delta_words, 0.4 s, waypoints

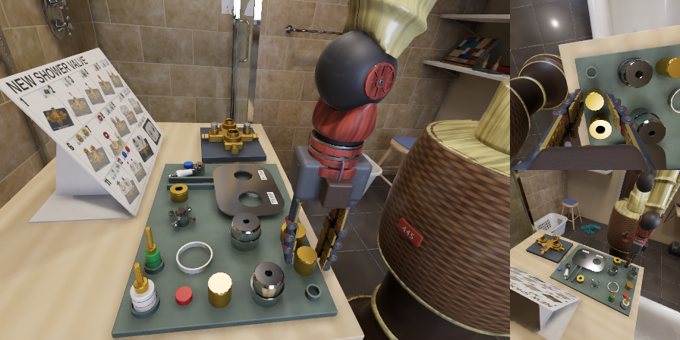R 111 320 293, 0 100 0, -100 0 -5, 44. Camera 372, 4 51 86, 100 -8 0

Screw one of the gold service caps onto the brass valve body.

R near 1 close 16
